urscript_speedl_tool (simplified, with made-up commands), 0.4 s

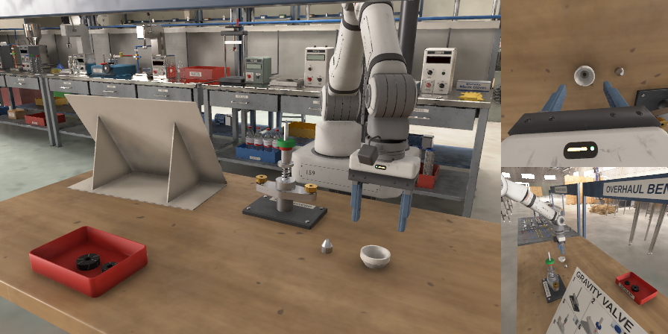R 231 325 676, 0 100 0, -86 0 51, 72. Base. Camera 420, 0 31 95, 100 1 0

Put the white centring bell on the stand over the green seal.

speedl(in_tool([0.001, -0.001, 0.083, 0.00, 0.00, 0.00]), a=5)
rq_move(88)
set_base([0.000, 0.000, 0.000])
